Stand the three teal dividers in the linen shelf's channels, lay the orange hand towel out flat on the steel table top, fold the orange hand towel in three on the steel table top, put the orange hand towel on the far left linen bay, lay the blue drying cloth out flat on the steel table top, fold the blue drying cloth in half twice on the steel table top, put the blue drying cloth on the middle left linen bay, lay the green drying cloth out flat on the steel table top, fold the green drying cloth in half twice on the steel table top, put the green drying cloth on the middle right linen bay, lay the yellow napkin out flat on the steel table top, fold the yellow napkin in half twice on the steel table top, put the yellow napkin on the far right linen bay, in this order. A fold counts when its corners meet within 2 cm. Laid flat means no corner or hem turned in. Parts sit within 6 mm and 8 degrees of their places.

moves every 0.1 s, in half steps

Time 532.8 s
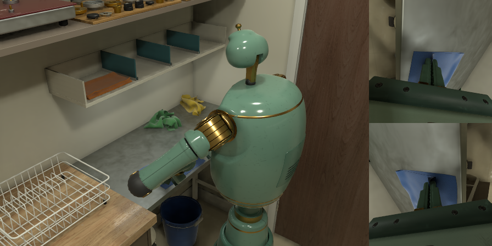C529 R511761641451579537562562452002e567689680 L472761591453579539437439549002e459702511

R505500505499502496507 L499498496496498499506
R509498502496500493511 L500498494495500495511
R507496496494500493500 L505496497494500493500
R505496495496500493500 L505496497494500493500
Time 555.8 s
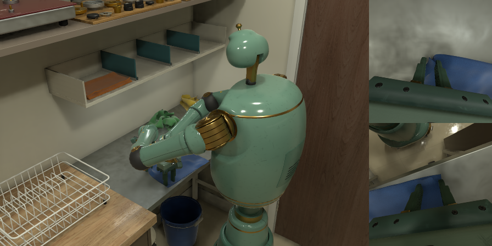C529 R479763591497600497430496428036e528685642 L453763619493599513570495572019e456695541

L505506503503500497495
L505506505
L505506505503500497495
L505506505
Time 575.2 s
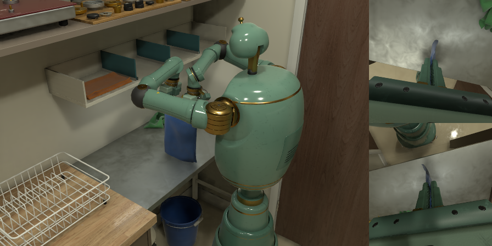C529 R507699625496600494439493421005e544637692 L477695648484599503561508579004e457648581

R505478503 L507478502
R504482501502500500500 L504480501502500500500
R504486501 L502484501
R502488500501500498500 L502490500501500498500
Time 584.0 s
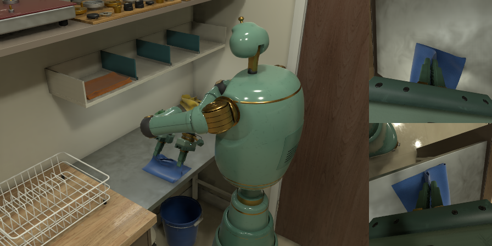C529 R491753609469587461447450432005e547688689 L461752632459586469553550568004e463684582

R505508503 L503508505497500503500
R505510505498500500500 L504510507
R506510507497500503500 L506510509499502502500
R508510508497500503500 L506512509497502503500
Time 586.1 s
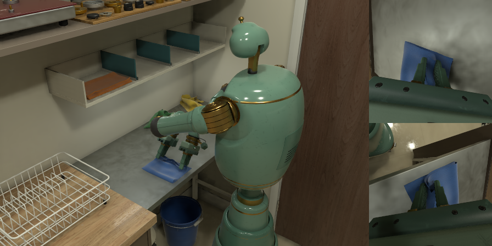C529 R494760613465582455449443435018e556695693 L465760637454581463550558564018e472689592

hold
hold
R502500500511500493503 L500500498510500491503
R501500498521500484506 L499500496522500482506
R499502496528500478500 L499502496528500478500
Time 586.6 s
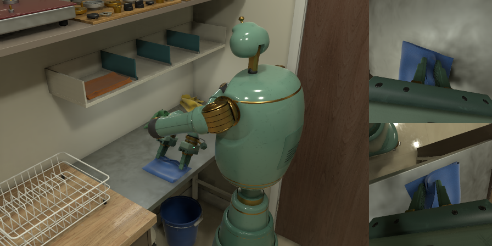C529 R494760613470587461447451431024e552692691 L465760637459586470554549569018e469689587

R498504499529500476504 L500504498528500478510
R500502500529500476500 L500506500529500478500
R500502502529500476504 L502506500529500476504
R502504501529500478500 L502504500529500476500
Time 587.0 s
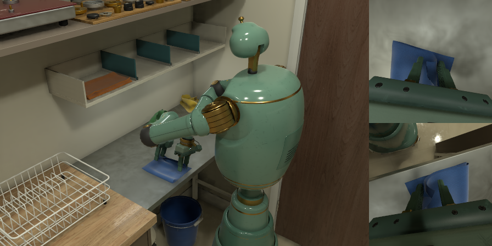C529 R494761613486597481440476424032e540685681 L464761637475596490560524577032e463691574

R505504505529500478504 L505504503529500478504
R513502511524500481500 L512502514524500481500
R520500520517500485500 L518500522517500487500
R521498526512500491500 L521498526512500491500
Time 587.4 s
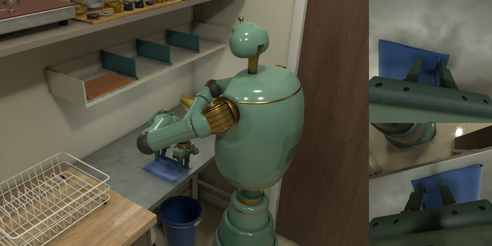C529 R496762615498600498439497421036e534681673 L466762639487599506561503579036e461693566

R519496526509500494500 L521498524509500494500
R518498520507500494500 L518498522505500497500
R517500518 L518498520503500497500
R518498520 L518496520
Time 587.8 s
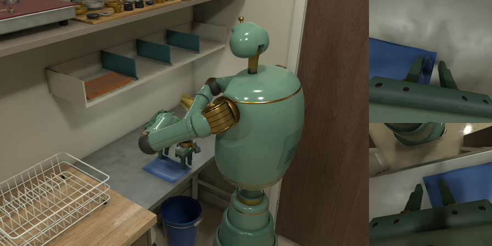C529 R500762621503600504438505421036e534679675 L470762644492599512561496579036e463694568

R518496522 L518496522
R518498522 L518498520
R517500518 L518498520
R515498519 L515496519
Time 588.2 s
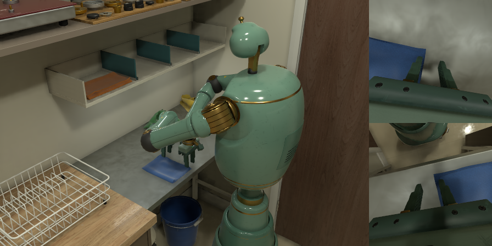C529 R504761625503600504439505421036e537678680 L474761649492599512561496579036e464695572

R513494517 L515494517
R509496510 L511496510
L505498503
hold
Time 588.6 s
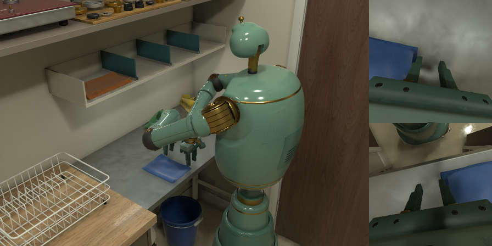C529 R506761628503600504438505421036e538677683 L476761652492599512561496579036e465694575

hold
R500494498499500502500
R497488495493500506503
R493486489488500509503
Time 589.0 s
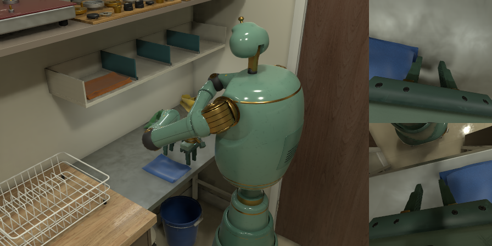C529 R505759627501600502438502421039e539677684 L476761651492599512561496579036e465694575

R490486484486500512495
R487490481490500509500
R486496477493500506500
R486502477
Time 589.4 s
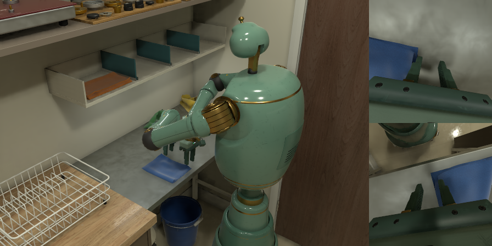C529 R503758624495600494439493421034e540678685 L476761651492599512561496579036e465694575

R486504477498500500500
R489506482
R493510489
R499516496
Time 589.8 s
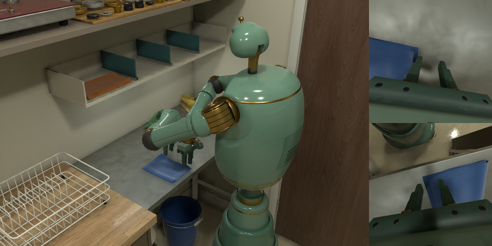C529 R500759620495600493439491422034e538680682 L476761651492599512561496579036e465694575

R501520498
R501520498
R500514500
R500508502
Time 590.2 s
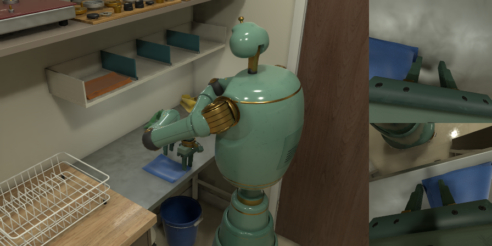C529 R500763619495600493439491422034e539683681 L476761651492599512561496579036e465694575

hold
hold
hold
R502502501500500500496
R503502503498500500492
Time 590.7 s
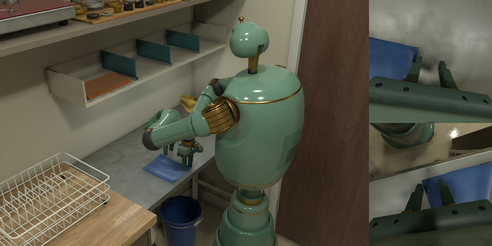C529 R500763619494600493439491422031e539683681 L476761651492599512561496579036e465694575

hold
R503502503499500502495
R503502505
R503502503498500500500
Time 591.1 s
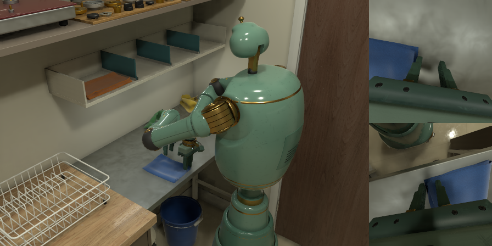C529 R500763620493599491439489422023e540683683 L476761651492599512561496579036e465694575

hold
R502502501500500500500
hold
R502502501500500500504
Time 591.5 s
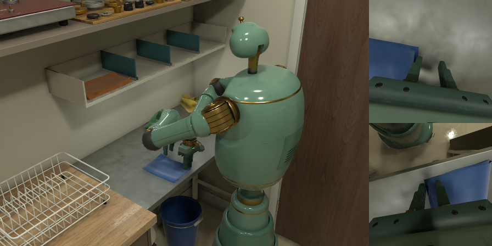C529 R501763620493599490439488422023e540683683 L476761651492599512561496579036e465694575

R502500501 L500498500
R500494500502500500496 L498494499
R500488500502500500497 L493486498499500502500
R501482498 L490478494497500503500
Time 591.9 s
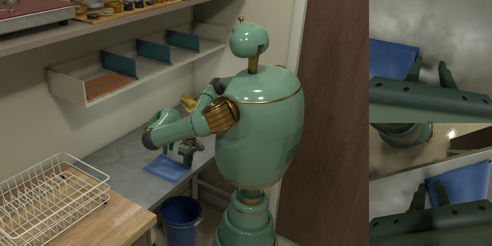C529 R500763620493599491439488421023e540682683 L476760651492599512561496579036e465694575

R501476498500500500507 L488474493495500503500
R499478496 L483470492495500503500
R497482497501500498513 L479466491497500503504
R492486494505500495500 L477466491
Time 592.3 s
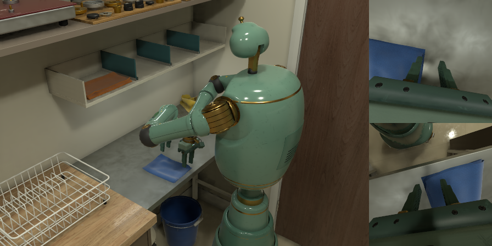C529 R500758620493599491439489421044e539679683 L472753650489599509561500579038e462690574

R487488491505500495512 L478466493
R483490490505500497500 L479468491
R479492489505500497513 L479470491
R473494484505500497500 L479470491
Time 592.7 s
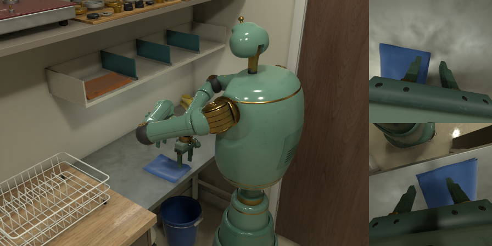C529 R497756618497600495439494421069e535677678 L467746648489599509561500579040e459686572

R468494481505500497510 L479468489
R468494481505500497500 L479470489
R468496481503500497505 L482474492
R473498484503500497500 L486480493
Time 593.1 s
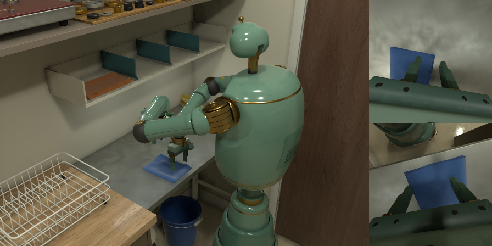C529 R491755614499600499439499421084e531677669 L463740646489599509561500579040e457682570

R481498490 L490488494
R490498494 L495492497
hold
hold
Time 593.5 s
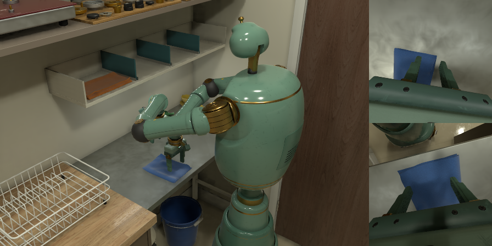C529 R487755612500600500439500421084e530677666 L461738645489599508561500579040e456681569

hold
R498504500
R498510500
R498518500
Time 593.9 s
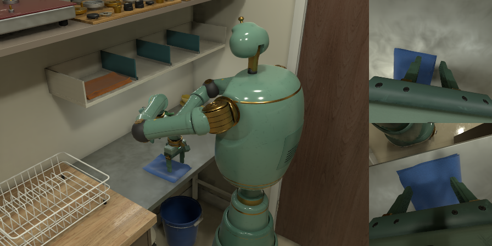C529 R487756612500600500439500421084e530678665 L461738645489599508561500579040e456681569

R496522501
R496526501
R496526501
R496520501
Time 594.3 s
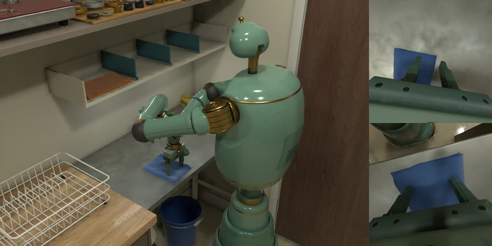C529 R486761613501600500439500421084e531681663 L461738645489599508561500579040e456681569

R498514500
R500506500
hold
hold
R502502500
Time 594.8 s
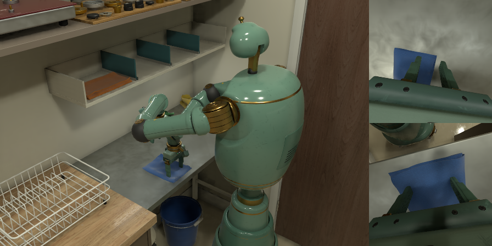C529 R485763613500600500439500421084e531682663 L461738645489599508561500579040e457681569

R505502497
R511502493
R514502490
R515504488
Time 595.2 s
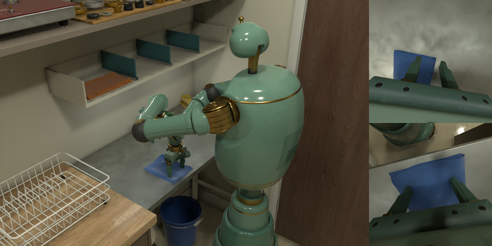C529 R487763611500600500439500421084e531682663 L461738645489599508561500579040e457681569

R515504488
R517502485
R517504485
R517504485
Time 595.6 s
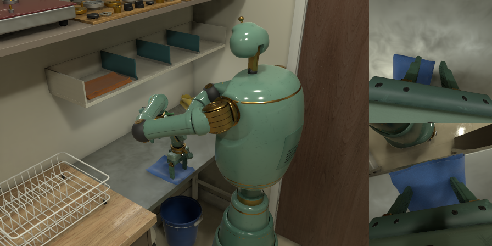C529 R490763609500600500439500421084e531682663 L461738645489599508561500579040e457681569

R517502487
R517502487
R517502487
R515502488
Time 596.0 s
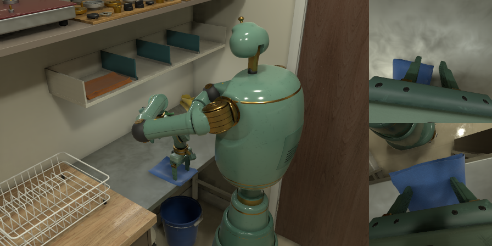C529 R493763606500600500439500421084e531682663 L461738645489599508561500579040e456681569

R514502490
R513502493
R509502494
hold
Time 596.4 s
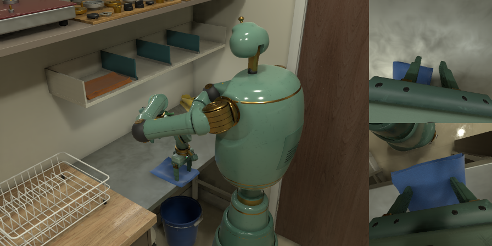C529 R495763605500600500439500421084e531682662 L461738645489599508561500579040e456681569

hold
hold
R502488500500500500490
R502476500500500500490
R500470500500500500495
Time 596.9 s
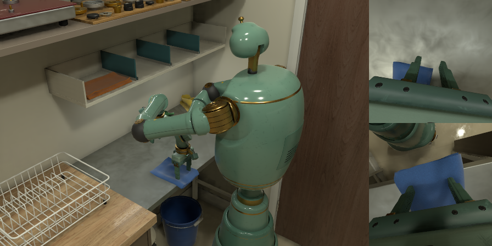C529 R495760605500600500439500421074e530681663 L461738645489599508561500579040e456681569

R502470500500500500496
R502480500
hold
hold
hold
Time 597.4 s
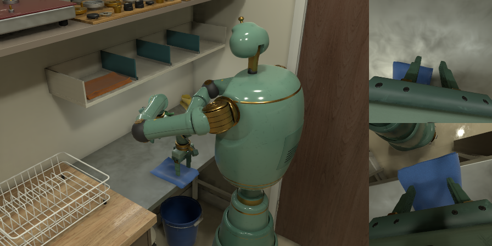C529 R496757605500600500439500421070e530678664 L461738645489599508561500579040e456681569

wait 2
B498501500
B490504500
B480507500
B470511500
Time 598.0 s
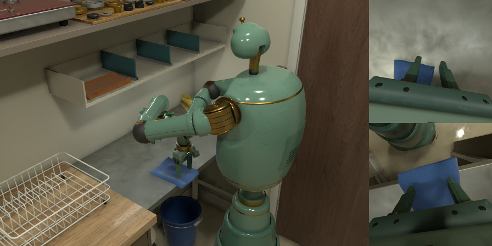C529 R498757601500600500439500421070e532678660 L463738641489599508561500579040e459681565

B461515500
B455517500
B451518500
B449519500
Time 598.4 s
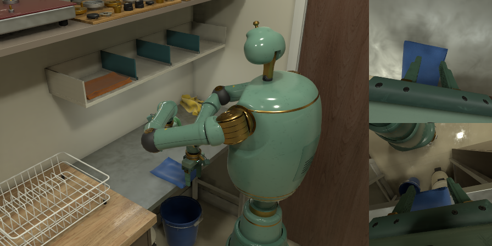C529 R508757584500600500439500421070e543678643 L474738624489599508561500579040e470681548

B451519500
B453518500
B459515500
B468512501
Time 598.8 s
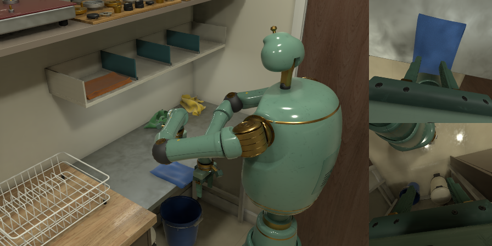C529 R520756565500600500439500421070e554678625 L485738605488599509561500579040e481681529

B477508501
B488504500
hold
hold
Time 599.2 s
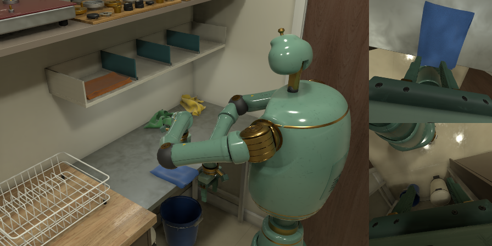C529 R523756559500600500439500421070e557678619 L489738600488599509561500579040e484681524

hold
hold
R502498500 L501498498
R506500507504496501500 L496498493504498499500
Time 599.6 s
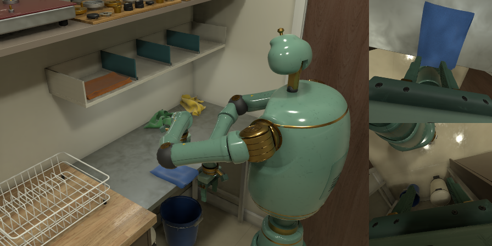C529 R523756560500600500439500421070e557678619 L488738600489599508561500579040e484681524

R507500513509492502497 L491498488508494500505
R511498518513488503507 L488500478515490500500
R517498525519484503500 L487502472518486499500
R518500529524480504500e498496499 L484502469520484499500
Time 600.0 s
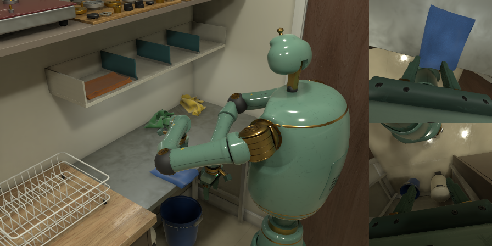C529 R526756564497600510446507416067e557675619 L486738596488598517555492583045e483682514

R514500531524478504495e502508500 L484502469522484498500
R513500534524478504500e504514501 L486504470524482498500
R512502532526478504500e506518499 L489504472524482498505
R512504530526478504500e506522499 L491506471524484498500
